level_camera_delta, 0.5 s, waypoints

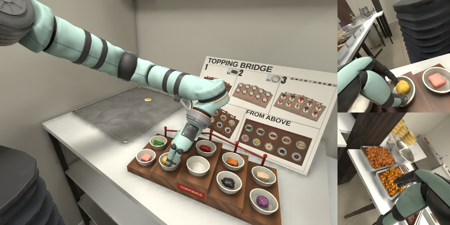R -110 111 -167, -1 100 0, 96 1 -29, 81, tips 13 -10 103, 18 89 104, 3 89 105. L 6 327 344, -37 92 13, 31 0 95, 17, tips 12 -17 105, 13 -58 106, 6 -37 60. Base. Camera 394, 0 48 88, 100 -1 0

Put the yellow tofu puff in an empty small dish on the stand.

R500500501500500500500 L496501503498480494506t500504501i500497500m500500500
